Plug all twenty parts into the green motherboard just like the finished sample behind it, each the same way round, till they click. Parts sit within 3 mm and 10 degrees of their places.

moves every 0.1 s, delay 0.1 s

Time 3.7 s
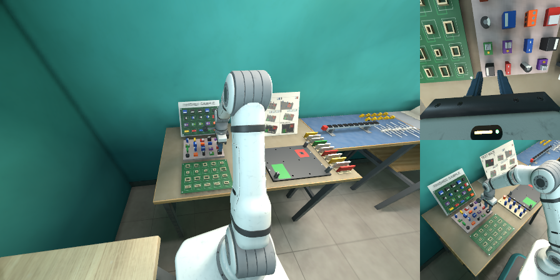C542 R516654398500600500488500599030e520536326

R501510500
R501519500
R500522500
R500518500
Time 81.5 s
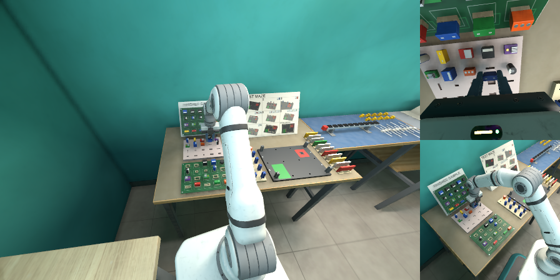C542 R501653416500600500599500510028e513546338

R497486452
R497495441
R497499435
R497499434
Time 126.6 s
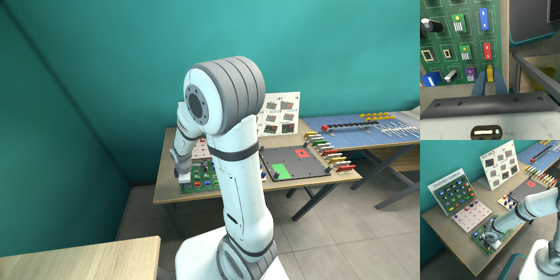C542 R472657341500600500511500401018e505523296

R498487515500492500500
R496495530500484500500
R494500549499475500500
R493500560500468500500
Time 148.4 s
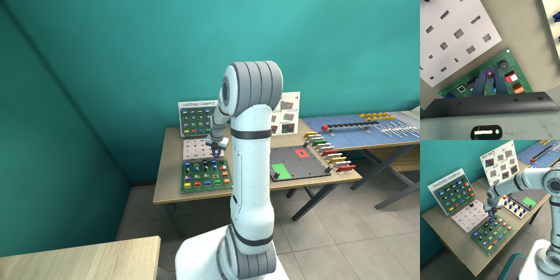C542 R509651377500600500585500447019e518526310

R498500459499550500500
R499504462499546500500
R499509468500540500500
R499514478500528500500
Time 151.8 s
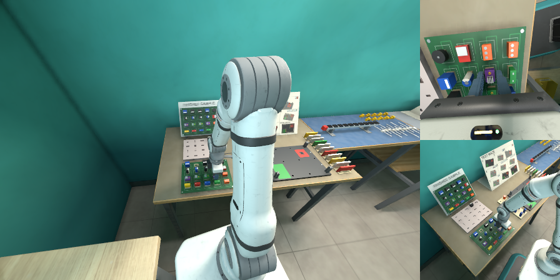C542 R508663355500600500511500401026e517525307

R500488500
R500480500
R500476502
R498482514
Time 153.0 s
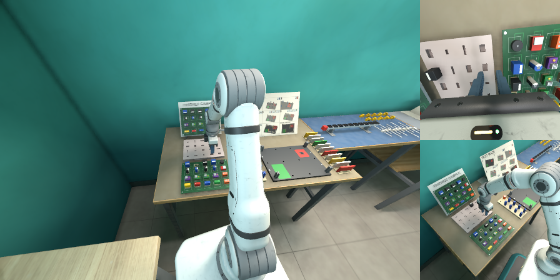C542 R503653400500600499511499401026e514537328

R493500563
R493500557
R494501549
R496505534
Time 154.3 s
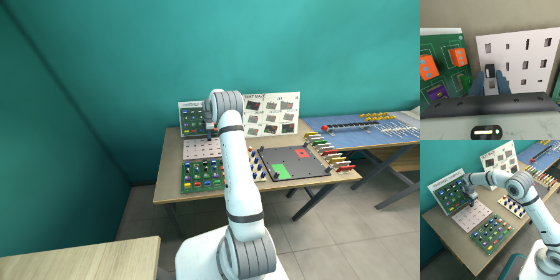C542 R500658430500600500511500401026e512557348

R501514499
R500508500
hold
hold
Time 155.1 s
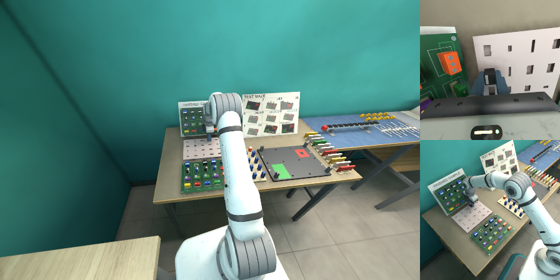C542 R500663429500600500511500401021e512559349

hold
hold
R500494500
R500488500
R500481500
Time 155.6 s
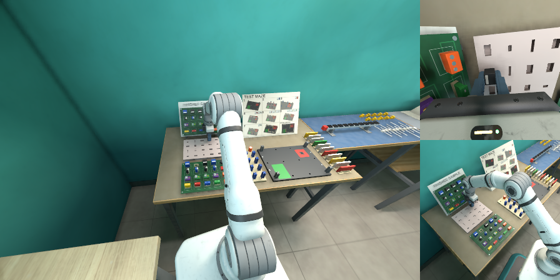C542 R500660429500600500511500401021e512558348

R500477498500498500500
R498476493500488500500
R495478485500476500500
R492486476500462500500
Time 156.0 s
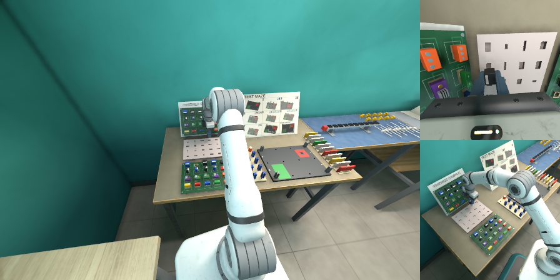C542 R499651427500600500527500404021e512552344

R490495470500453500500
R489499467499448500500
R489500467499447500500
R489500468500446500500
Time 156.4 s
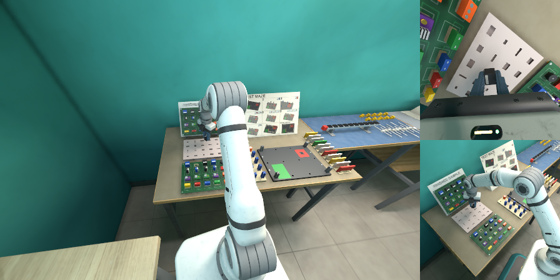C542 R495650414500600500584500446021e510544335

R489500467500446500500
R489499467500447500500
R489499468499447500500
R489499468499446500500
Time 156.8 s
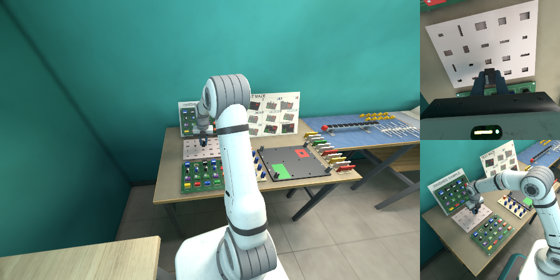C542 R490650400500600500598500520021e509537327

R489500467500446500500
R489500467500447500500
R490500467500447500500
R489504468500447500500
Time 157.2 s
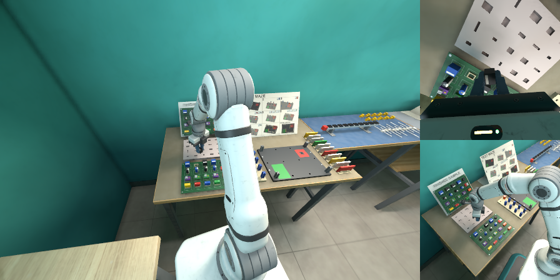C542 R485650387500600500556500583021e508532318

R490508468500448500500
R491514474500456500500
R494517480500467500500
R497512489500482500500
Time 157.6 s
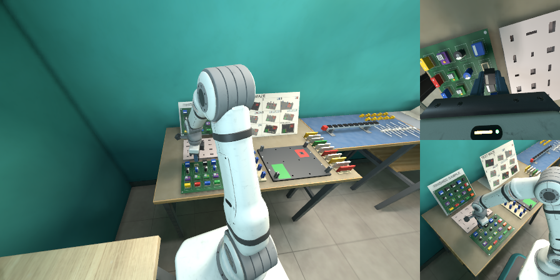C542 R481655376500600500495500600021e506531315

R499504496500493500500
hold
hold
R500506500
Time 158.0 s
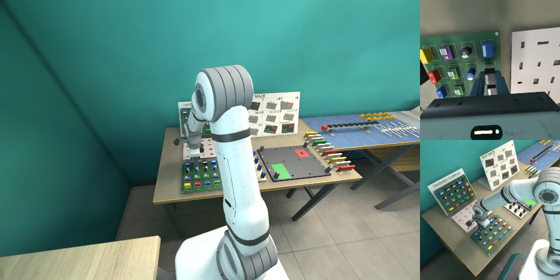C542 R481656375500600500489500599021e505531315

R500512500
R499515501
R499512502
R501510501
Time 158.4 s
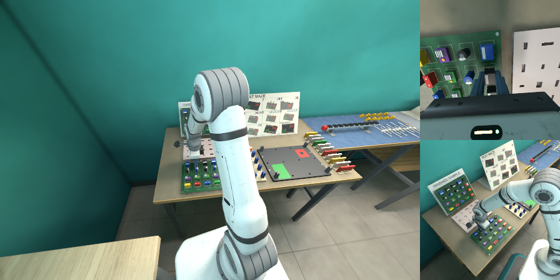C542 R480661375500600500489500599021e504533318

R502511500
R501511499
R500509498
R500505499
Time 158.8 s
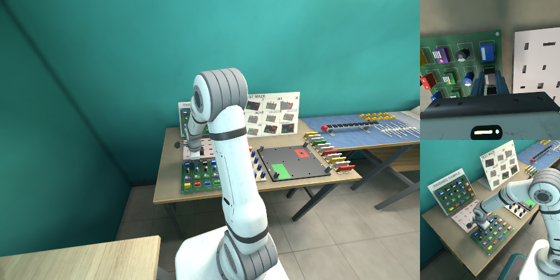C542 R480662375500600501489499599021e504533318

R500500500
R500499500
hold
hold
R500499500500500500510
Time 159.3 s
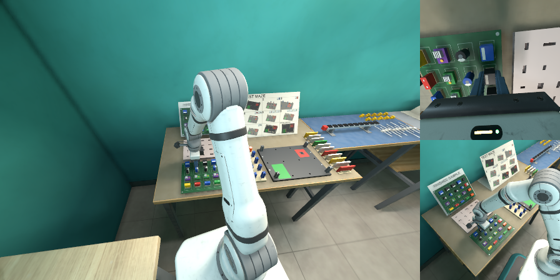C542 R481661375500600500489500599021e504533318

R500499500500500500507
hold
hold
hold
hold
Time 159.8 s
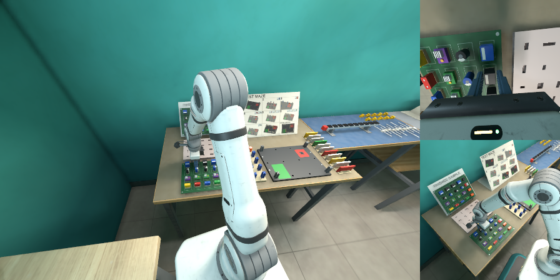C542 R481661375500600500489500599028e504533318

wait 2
R500486500
R502473499500500500540
R508469495500500500540
R515473490500500500540
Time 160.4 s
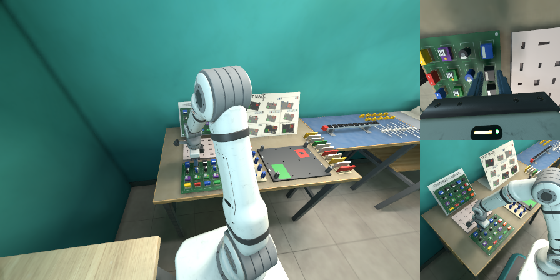C542 R481654374500600500489500599033e507529312

R524468485500500500540
R531460480500500500540
R534456478500500500535
R532458479
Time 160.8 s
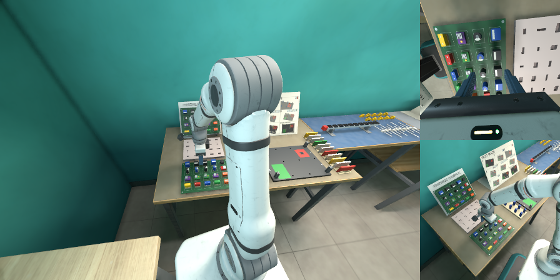C542 R492640367500600501489499599069e516522296

R527465482
R521473486
R512486493
hold
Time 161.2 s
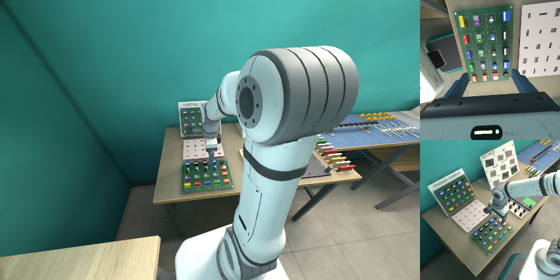C542 R502626361500600501489499599090e521519283

R500500500
hold
hold
hold
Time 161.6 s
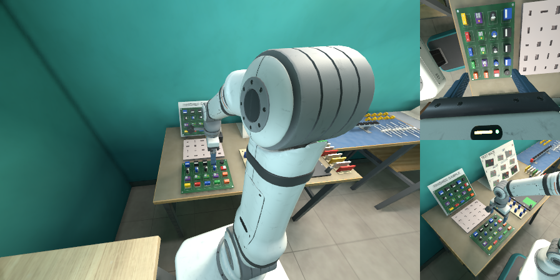C542 R502626360500600500489500599090e521519283

hold
hold
hold
hold
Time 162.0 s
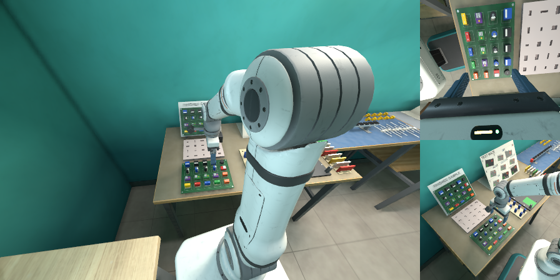C542 R502626360500600500489500599090e521519283

hold
hold
hold
hold
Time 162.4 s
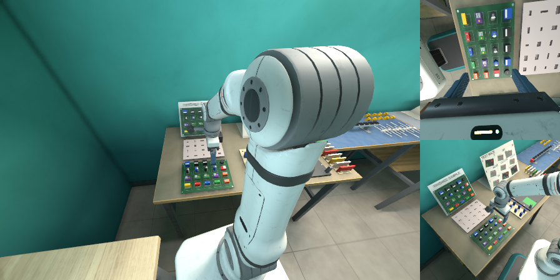C542 R502626360500600500489500599090e521519283

done
